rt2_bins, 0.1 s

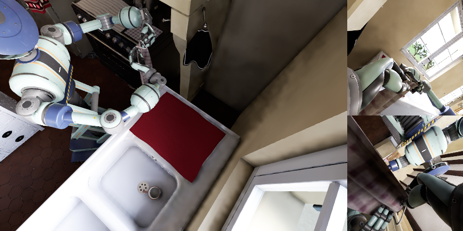R 514 77 1173, -4 92 38, -100 -4 0, 0, tips 15 38 126, 21 52 126, 2 52 126, -12 47 122. L 546 132 1178, -61 -79 -9, -79 61 0, 0, tips 15 -40 125, 21 -52 126, 1 -51 127, -13 -48 122. Camera 607 -625 1842, 8 41 -91, 99 -12 4

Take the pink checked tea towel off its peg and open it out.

0 128 128 128 128 128 128 254 128 128 128 128 128 128 128 128 128 128 128 128 128 128 128 128 128 128 255 128 128 128 128 128 128 128 128 128 128 128 128
